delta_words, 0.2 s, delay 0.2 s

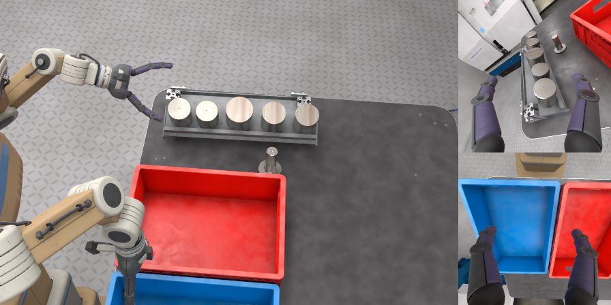R -174 1095 502, 0 100 0, 10 0 99, 126, tips 0 -74 146, 0 74 147. L -164 1106 1050, 92 39 6, -17 53 -83, 126, tips 0 75 146, 0 -74 147. Camera 1329, 1 80 61, 100 -2 0

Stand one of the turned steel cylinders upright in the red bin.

R right 0 L left 9 down 10 away 3 tipnear 9 ccw 7
